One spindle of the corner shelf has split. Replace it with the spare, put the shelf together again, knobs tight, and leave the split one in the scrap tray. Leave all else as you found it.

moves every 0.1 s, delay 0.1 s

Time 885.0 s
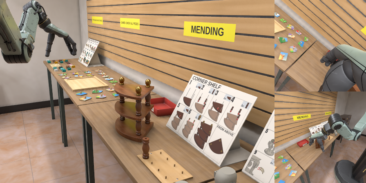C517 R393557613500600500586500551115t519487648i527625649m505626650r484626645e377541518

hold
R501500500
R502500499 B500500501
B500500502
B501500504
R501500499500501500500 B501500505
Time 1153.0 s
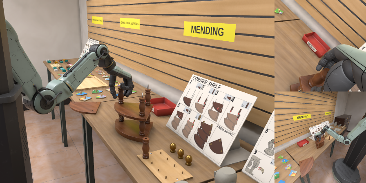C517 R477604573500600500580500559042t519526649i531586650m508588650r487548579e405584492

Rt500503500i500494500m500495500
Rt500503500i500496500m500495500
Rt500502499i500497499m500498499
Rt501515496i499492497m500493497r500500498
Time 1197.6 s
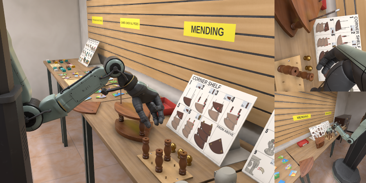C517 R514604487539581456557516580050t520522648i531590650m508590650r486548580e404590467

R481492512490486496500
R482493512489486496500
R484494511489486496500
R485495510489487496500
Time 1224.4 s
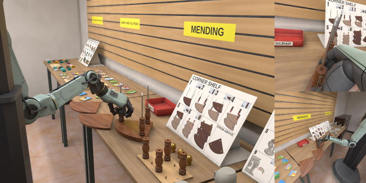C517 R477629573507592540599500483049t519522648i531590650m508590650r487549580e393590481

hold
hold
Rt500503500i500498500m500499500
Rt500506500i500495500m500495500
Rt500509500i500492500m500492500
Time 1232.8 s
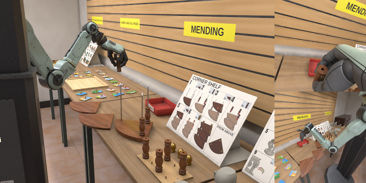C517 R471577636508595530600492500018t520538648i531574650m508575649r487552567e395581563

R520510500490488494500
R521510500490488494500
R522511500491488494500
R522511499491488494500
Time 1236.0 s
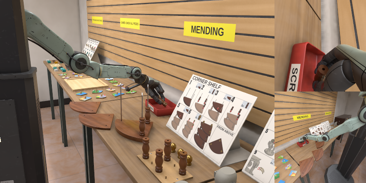C517 R533633633558579480533500594017t520539648i531574650m508575649r487552567e426561567

Rt500511497
hold
R500499500m500493497
R501499500t500510497
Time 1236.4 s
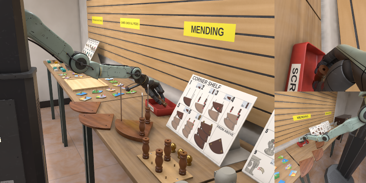C517 R533634633558579480533499594018t520538648i531574650m508576650r487552567e426561567

Ri499496499
Rt500509497i499497499
Rt500510497
hold
Rt501513497i499495499m500493497
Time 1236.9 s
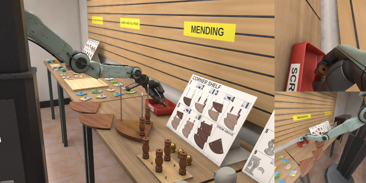C517 R533633633558579480533499594018t520538648i530574650m508576649r487552567e426561567

R499501500t501514496i499495498
R500503500t501515496i499494498m500491496
R500504500t501514496
R500504500
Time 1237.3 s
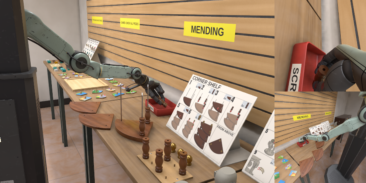C517 R533634633558579480533499594017t520538648i530574649m508576649r487552567e426561567

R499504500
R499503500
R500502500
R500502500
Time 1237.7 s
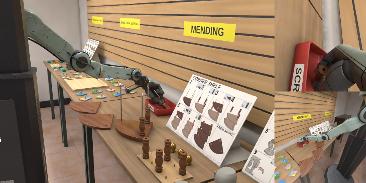C517 R533636633558579480533499594017t520538648i530574649m508576649r487552567e427560568

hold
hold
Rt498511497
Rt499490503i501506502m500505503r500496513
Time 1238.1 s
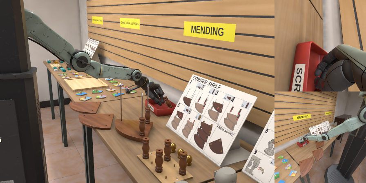C517 R533636633558579480533499594000t521550645i529568648m508568646r487552567e427560568

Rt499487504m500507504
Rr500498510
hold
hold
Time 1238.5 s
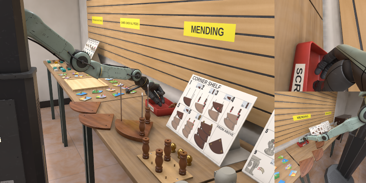C517 R533636633558579480533499594016t519539648i530574650m508574649r487548579e427560568

Rt500499500i500501500m500501500
Rt500495500i500505500m500505500
Rt500492500i500508500m500508500
Rt500489500i500510500m500510500
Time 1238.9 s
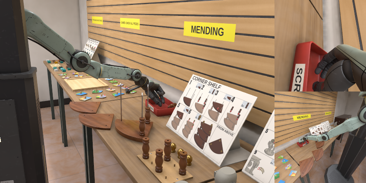C517 R533636633558579480533499594023t519536649i530577650m508577649r487548580e427560568

hold
Rt500496500
hold
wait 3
R498490500
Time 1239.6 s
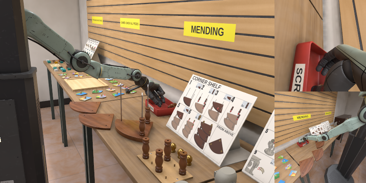C517 R533636633558579480533499594040t519527649i530585650m508585650r487548580e427560568

R495479500
R493471500
R493465500
R495468499502503501500
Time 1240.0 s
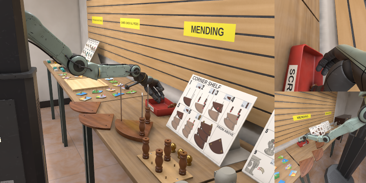C517 R531628633558579481533499595040t519527649i530585650m508585650r487549580e423565565

R499479497506509503500
R502488495509513503500
R503494494509514503500
R503496494509514503500
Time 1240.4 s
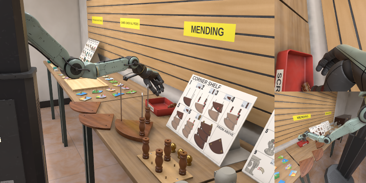C517 R530618632553583481543492590040t519527649i530586650m508585650r487549580e420568564

R504495494510514503500
R504496494510514503500
R504496495510513503500
R503496495510513503500
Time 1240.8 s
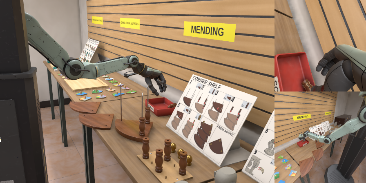C517 R531617630545588484562483576040t519527649i530586650m508585650r487549580e420568563

R503496494509514502500
R503496494509514502500
R503496494510514503500
R503496494510514503500
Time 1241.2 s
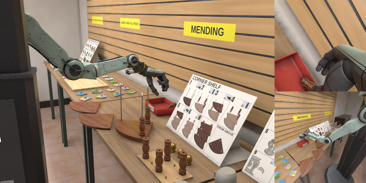C517 R532615627538592489578475558040t519527649i530586650m508585650r487549580e420569563

R503496494510513503500
R503496493509513503500
R503497493509514503500
R503496494510514503500
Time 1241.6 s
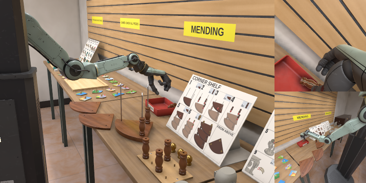C517 R534614625531595497589472536040t519527649i530586650m508585650r487549580e420569562

R503496494510513503500
R503497493510513503500
R503497493509514503500
R503497493509514503500
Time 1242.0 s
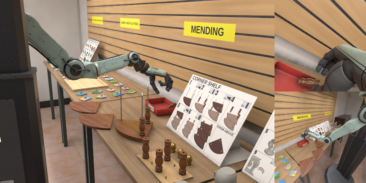C517 R535612622526596506596473512040t519527649i530586650m508585650r487549580e421568562

R502497494510514503500
R502497493510514503500
R503496493509513503500
R503497493509513503500
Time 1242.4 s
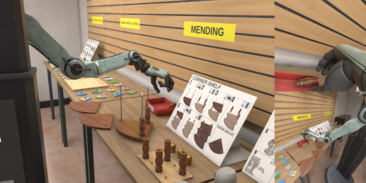C517 R536611620524596515597478487040t519527649i530586650m508585650r487549580e421567562

R502497493510514503500
R502497494510514503500
R502497494510514503500
R502498494510513504500
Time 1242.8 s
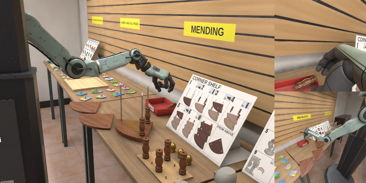C517 R537609617523594525592487464040t519527649i530586650m508585650r487549580e423566562

R502498494509513504500
R507506492508511503500
R514520489505508501500
R516530489502504501500
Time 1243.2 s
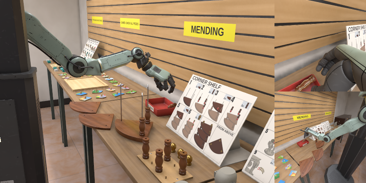C517 R539610615524591534584498446040t519527649i530586650m508585650r487549580e425565562

R515533492501501500500
R511534494
R505529496
R500522498
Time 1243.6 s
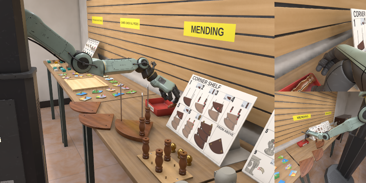C517 R546624611525590535582500442040t519527649i530586650m508585650r487549580e431559562

R499512500
hold
hold
hold
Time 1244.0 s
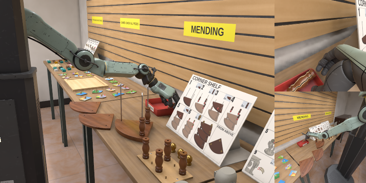C517 R546630611525590535582500443040t519527649i530586650m508585650r487549580e433557563

R499500501
R499500503
R499500504
R499499505
R498499505
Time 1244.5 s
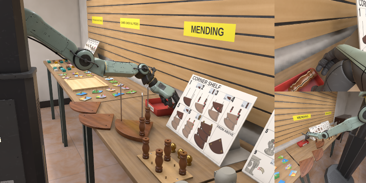C517 R546630612525590535582500443040t519527649i530586650m508585650r487549580e433557564

R498500506
R498500506
R497500507
R497501507
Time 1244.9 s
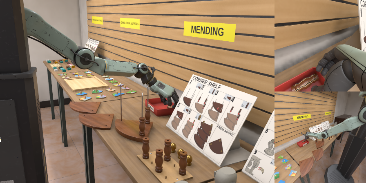C517 R545630614525590535582500443040t519527649i530586650m508586650r487549580e433556565

R497501506
R498501504
R498501503
Rm500500501
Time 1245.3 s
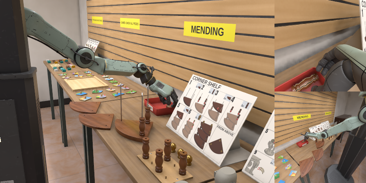C517 R544630616525590535582499443040t519527649i530586650m508586649r487549580e433555567

Rm500499501
hold
hold
R498493500t500498500i500502500m500501500
R496483500t500495500i500505500m500504500
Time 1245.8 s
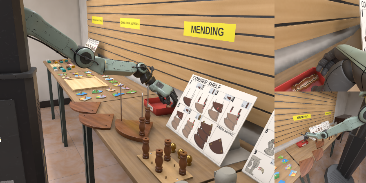C517 R544630617526590535582499443040t519527649i530586650m508586650r487549580e433555567

R494473500
R491467500
R488464499
R486463497500499501500
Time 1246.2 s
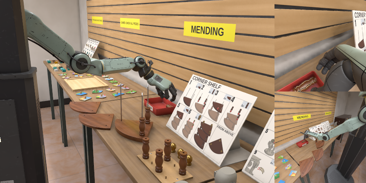C517 R541619617525590535582499442049t519522649i531590650m508590650r487549580e427562564

R483465494499497501500
R480467493499496501500
R478468492499496501500
R478469492499496501500
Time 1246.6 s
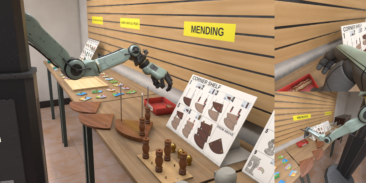C517 R533604614524590535584500445050t519522649i531590650m508590650r487549580e421569561

R478469491499496501500
R478468489500496501500
R478468488499496501500
R478468490499496501500
